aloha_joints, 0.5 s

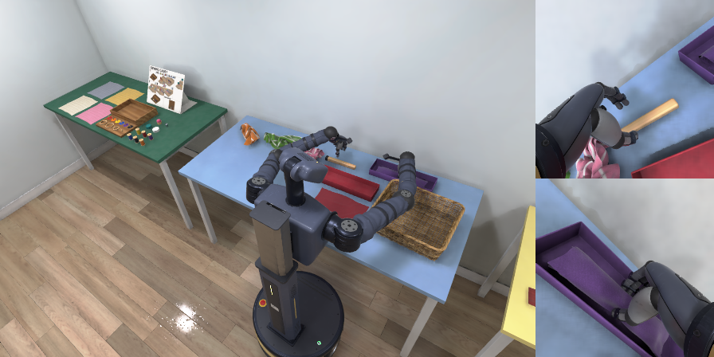R joints 83 21 -85 42 77 -52 11, 773 -196 27, -3 -1 -100, 98 21 -3, 29, tips 16 15 125, 21 61 127, 4 58 127, -12 55 122, -28 51 109. L joints 74 25 -60 77 43 -82 45, 698 140 103, 0 0 -100, -100 -4 0, 52, tips 15 -14 124, 23 -80 126, 6 -81 125, -10 -40 66, -21 -39 59. Torso joints 580. Base. Camera -659 -534 1336, 53 50 -69, 61 -79 -10
[1.296, 0.431, -1.048, 1.338, 0.756, -1.428, 0.778, 0.54, 0.015, -0.014, 0.124, 0.023, -0.080, 0.126, 0.006, -0.081, 0.125, -0.010, -0.040, 0.066, -0.021, -0.039, 0.059, 1.451, 0.363, -1.484, 0.731, 1.349, -0.907, 0.193, 0.30, 0.016, 0.015, 0.125, 0.021, 0.061, 0.127, 0.004, 0.058, 0.127, -0.012, 0.055, 0.122, -0.028, 0.051, 0.109, 0.580, 0.000, 0.000, 0.000]

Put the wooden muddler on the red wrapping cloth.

[1.296, 0.432, -1.048, 1.338, 0.757, -1.428, 0.778, 0.55, 0.015, -0.013, 0.124, 0.023, -0.080, 0.126, 0.006, -0.081, 0.125, -0.010, -0.041, 0.065, -0.021, -0.039, 0.059, 1.451, 0.363, -1.485, 0.732, 1.348, -0.908, 0.194, 0.40, 0.012, 0.011, 0.125, 0.021, 0.066, 0.127, 0.004, 0.064, 0.127, -0.012, 0.060, 0.122, -0.028, 0.056, 0.109, 0.580, 0.000, 0.000, 0.000]
